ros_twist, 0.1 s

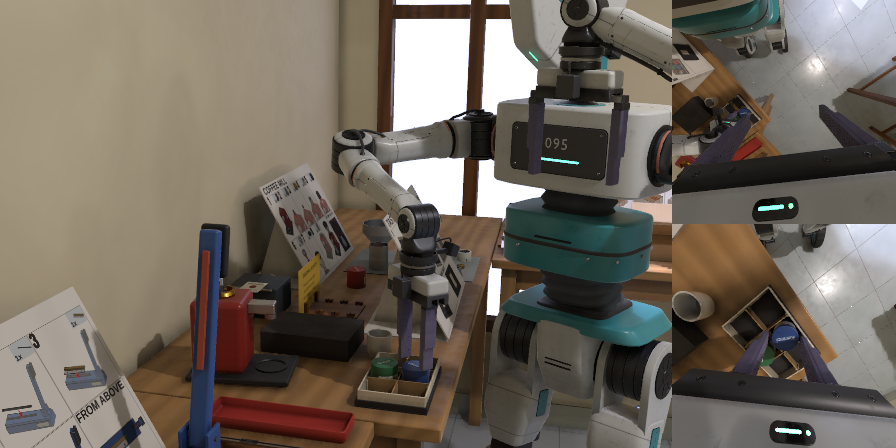R 443 -95 868, 0 0 -100, 28 96 0, 58. L 345 142 1234, 0 0 -100, 0 100 0, 128. Base. Camera 1550 780 1457, -69 -68 -23, -70 71 1

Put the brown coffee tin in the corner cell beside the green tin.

right_twist: {linear: {x: 0.012, y: -0.155, z: 0.057}, angular: {x: 0.01, y: -0.03, z: -0.76}}
right_gripper: {position: 0.074}
left_twist: {linear: {x: 0.000, y: 0.000, z: 0.000}, angular: {x: 0.00, y: 0.00, z: 0.00}}
left_gripper: {position: 0.128}
cmd_vel: {linear: {x: 0.000, y: 0.000}, angular: {z: 0.00}}
